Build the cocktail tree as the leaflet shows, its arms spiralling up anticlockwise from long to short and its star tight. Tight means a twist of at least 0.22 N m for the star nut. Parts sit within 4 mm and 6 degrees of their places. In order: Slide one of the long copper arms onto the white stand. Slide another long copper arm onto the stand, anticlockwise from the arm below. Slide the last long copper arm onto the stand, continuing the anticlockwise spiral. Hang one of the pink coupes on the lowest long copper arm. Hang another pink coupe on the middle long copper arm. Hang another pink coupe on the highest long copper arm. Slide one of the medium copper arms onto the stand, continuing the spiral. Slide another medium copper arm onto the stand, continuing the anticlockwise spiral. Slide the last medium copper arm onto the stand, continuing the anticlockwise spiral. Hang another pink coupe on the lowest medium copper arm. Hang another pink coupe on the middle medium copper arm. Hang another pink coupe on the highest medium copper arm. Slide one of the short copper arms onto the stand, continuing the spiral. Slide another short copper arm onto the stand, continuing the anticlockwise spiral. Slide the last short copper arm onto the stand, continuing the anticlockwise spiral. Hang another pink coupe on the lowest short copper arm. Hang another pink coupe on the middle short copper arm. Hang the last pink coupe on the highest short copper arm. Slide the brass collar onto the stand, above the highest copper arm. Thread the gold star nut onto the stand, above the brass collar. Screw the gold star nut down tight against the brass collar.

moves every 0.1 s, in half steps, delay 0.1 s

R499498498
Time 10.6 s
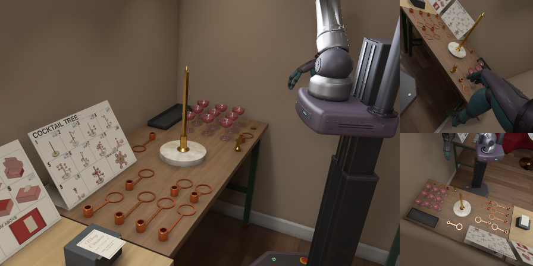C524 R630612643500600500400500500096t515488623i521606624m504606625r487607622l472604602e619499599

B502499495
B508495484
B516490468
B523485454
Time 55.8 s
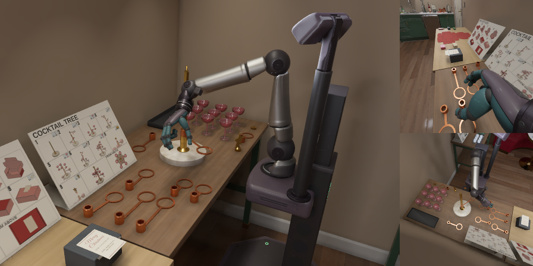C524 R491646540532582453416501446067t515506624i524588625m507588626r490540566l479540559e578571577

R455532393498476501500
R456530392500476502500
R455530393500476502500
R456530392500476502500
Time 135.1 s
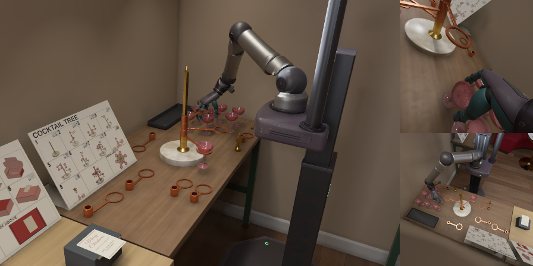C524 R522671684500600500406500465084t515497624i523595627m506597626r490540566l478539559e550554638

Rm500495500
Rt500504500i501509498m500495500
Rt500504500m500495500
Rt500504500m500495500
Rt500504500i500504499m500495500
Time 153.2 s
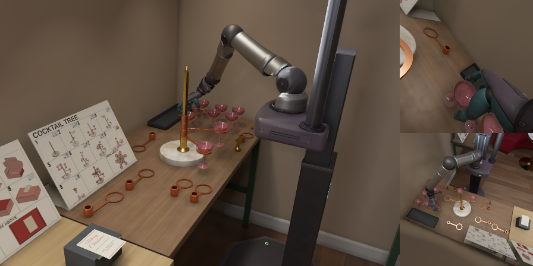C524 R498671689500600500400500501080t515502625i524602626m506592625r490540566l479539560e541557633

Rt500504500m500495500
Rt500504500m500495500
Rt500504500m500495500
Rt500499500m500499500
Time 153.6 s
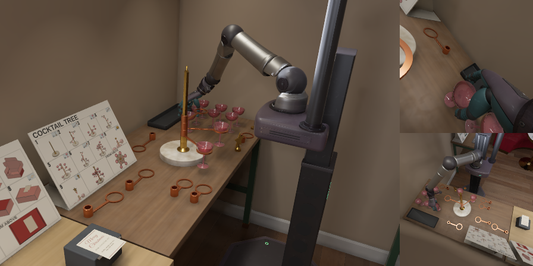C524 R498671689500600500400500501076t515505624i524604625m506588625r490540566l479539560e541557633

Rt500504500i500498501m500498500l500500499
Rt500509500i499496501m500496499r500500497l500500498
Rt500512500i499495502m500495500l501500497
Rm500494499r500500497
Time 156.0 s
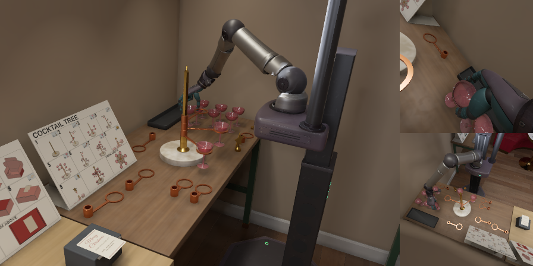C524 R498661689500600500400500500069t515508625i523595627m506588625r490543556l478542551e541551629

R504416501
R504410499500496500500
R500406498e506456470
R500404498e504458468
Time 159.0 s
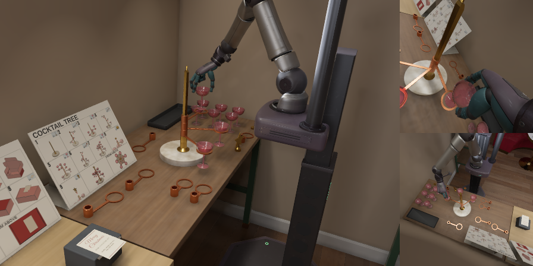C524 R513624653501600499401501484069t515508625i523595627m506588625r490543556l478542551e557514600

R500506500
R502510500498500500500
R502510500
R502512499
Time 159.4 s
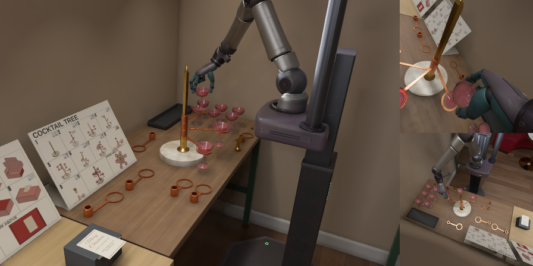C524 R513625653500600497401500484069t515508625i523595627m506588625r490543556l478542551e557514601

R502512499
R502514499
R502514499e488508505
R502516499e486510505
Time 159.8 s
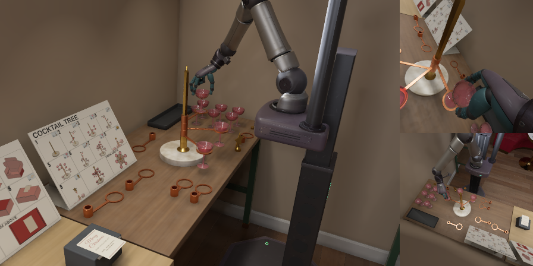C524 R513628653501600497401500484069t515508625i523595627m506588625r490543556l478542551e556515602

R500518498
R502520499
R502518499
R502514499
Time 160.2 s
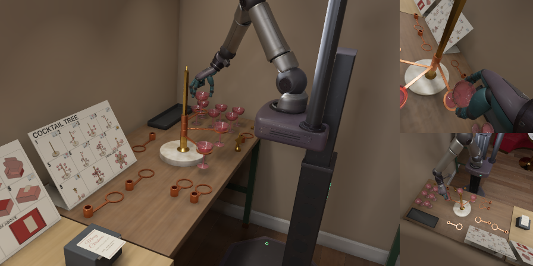C524 R513631653501600497401500484069t515508625i523595627m506588625r490543556l478542551e554517603

hold
hold
Ri499502499m501491499
hold
hold
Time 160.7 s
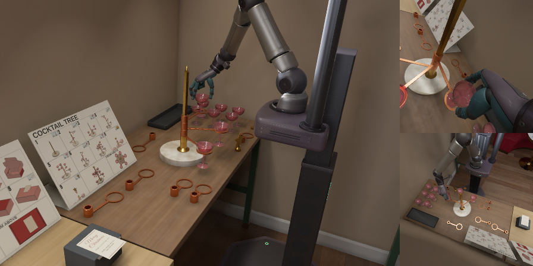C524 R513633653501600497401500484069t515508625i523595627m506588625r490543556l478542551e553518604

R502504499
R502510500
R502520500
R502528500
R502536500
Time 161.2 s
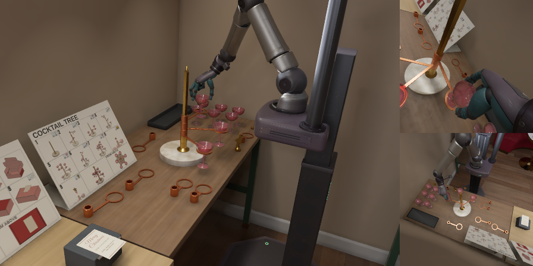C524 R513635653501600497401500484069t515508625i523595627m506588625r490543556l478542551e552519606

R502540500
R502540499
R502536499
R502526499
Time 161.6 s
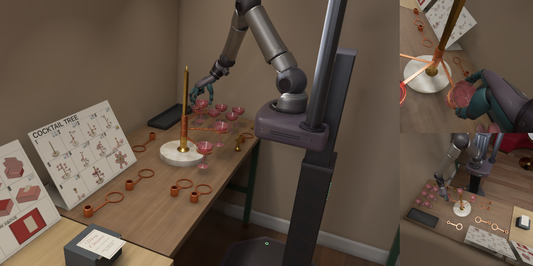C524 R513641653501600497401500484069t515508625i523595627m506588625r490543556l478542551e551522609

R502518499
R502512499
R502510499
R500508498
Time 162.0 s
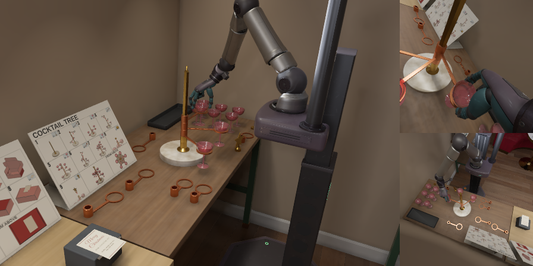C524 R513646653501600497401500484069t515508625i523595627m506588625r490543556l478542551e550524611

R500506500
hold
hold
hold
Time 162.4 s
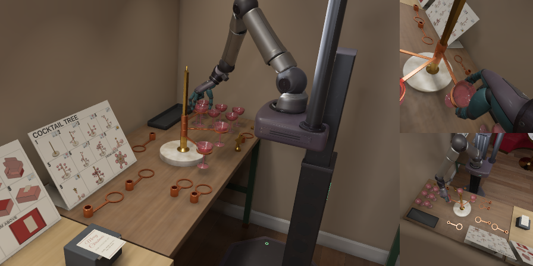C524 R513647653501600497401500484069t515508625i522595627m506588625r490543556l478542551e549525612

hold
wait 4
Rt501510499i501503499
hold
hold
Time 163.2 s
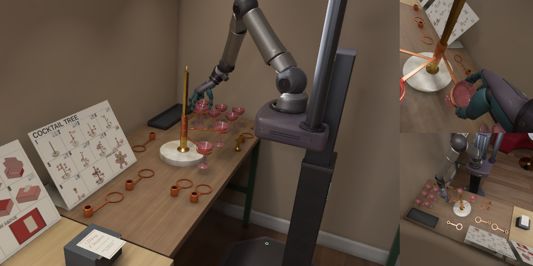C524 R513647653501600497401500484069t515508625i523595627m506588625r490543556l478542551e549525612

hold
hold
hold
hold
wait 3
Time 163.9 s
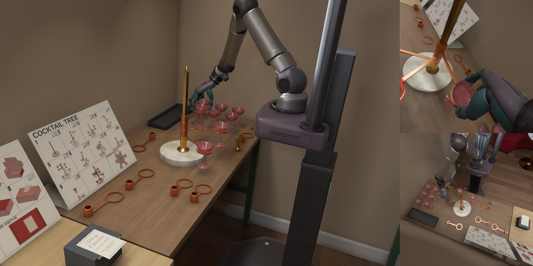C524 R513647653501600497401500484068t516508624i523595627m507588625r490543556l478542551e549525612

hold
hold
hold
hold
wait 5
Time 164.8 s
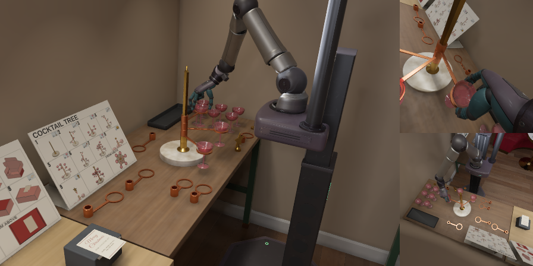C524 R513647653501600497401500484068t516508624i523595627m507588625r490543556l478542551e549525612

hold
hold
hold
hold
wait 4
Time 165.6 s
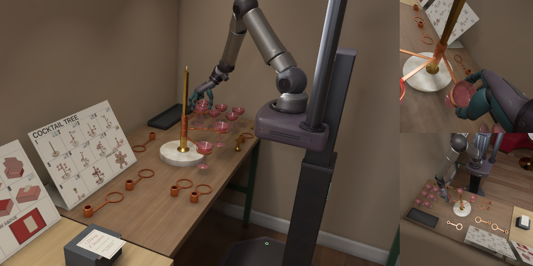C524 R513647653501600497401500484068t516508624i523595627m507588625r490543556l478542551e549525612

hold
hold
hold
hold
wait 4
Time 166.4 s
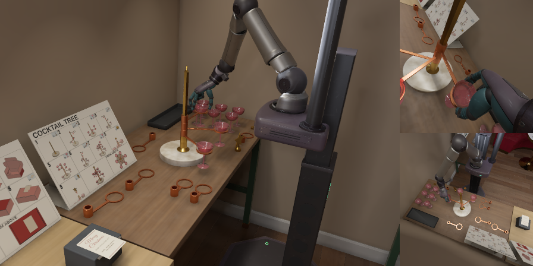C524 R513647653501600497401500484068t516508624i523595627m507588625r490543556l478542551e549525612

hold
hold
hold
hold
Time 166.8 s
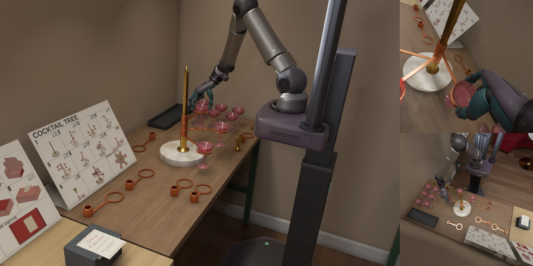C524 R513647653501600497401500484068t516508624i523595627m507588625r490543556l478542551e549525612

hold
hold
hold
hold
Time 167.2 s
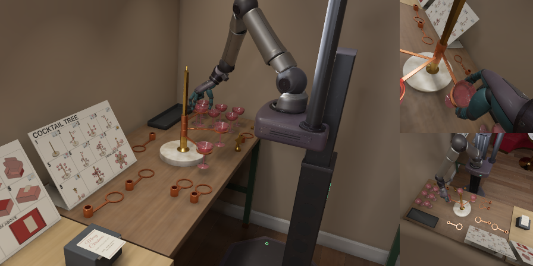C524 R513647653501600497401500484068t516508624i523595627m507588625r490543556l478542551e549525612

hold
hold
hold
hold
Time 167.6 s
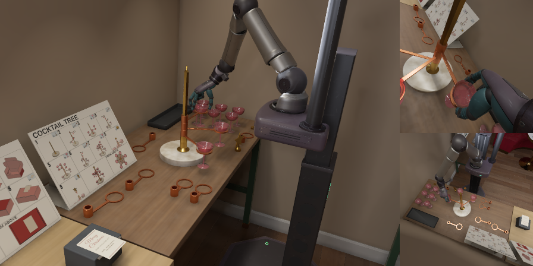C524 R513647653501600497401500484068t516508624i523595627m507588625r490543556l478542551e549525612

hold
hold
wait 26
Rt500505501i500502500m500496500
Rt500499500i500501500m500499500
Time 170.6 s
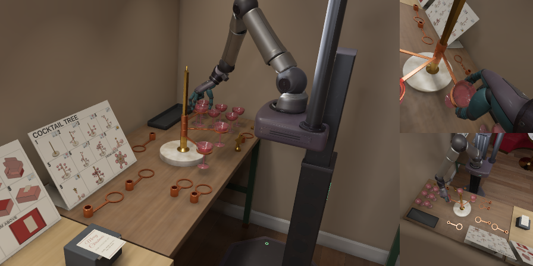C524 R513647653501600497401500484069t516508624i523595627m507588625r490543556l478542551e549525612

Rt500498500i500502500m500502500
Rt500496500m500504500
Rt500486500i500503499m500513500r500499502l500499501
Rt500484499i500507498m500513500r500497503l501497503
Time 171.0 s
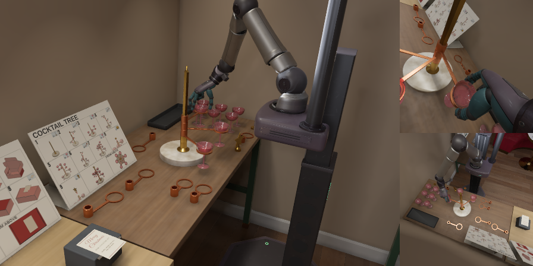C524 R513647653501600497401500484074t516504624i523595627m507592626r490543556l478542551e549525612

Rt500490500i500508498m500508500r500498506l500499504
Ri500508498r500499504l500499503
Ri500503499r500500503l501499506
Ri500499500r500500502
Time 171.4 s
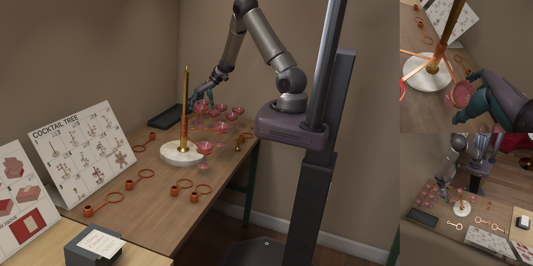C524 R513647653501600497401500484096t515492624i523603625m507602626r490540562l478540556e549525612

Rr500500502
Rr500500502
Ri501503499r500500502
Rr500500502
R502498499
R502490499
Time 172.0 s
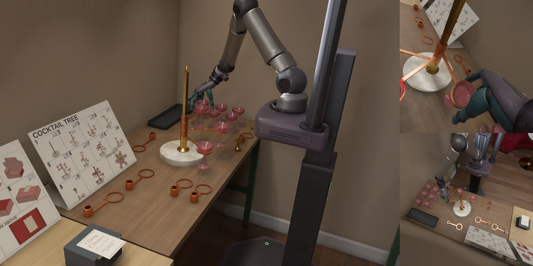C524 R513647653501600497401500484093t515492624i523597627m507602626r490540565l479539559e549525612

R502480499
R502464499502500500500
R504450499
R502430499e518466461
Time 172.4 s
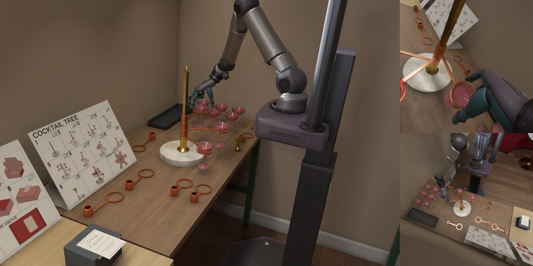C524 R513644653501600497401500484093t515492624i524598627m507602626r490540566l479539559e550523610

R502414499502500500500e523460452
R502398492502502500500
R505388487500504500500t500506500i500501498m500495499
R509384473496510499500t500512500i500495498m500489499
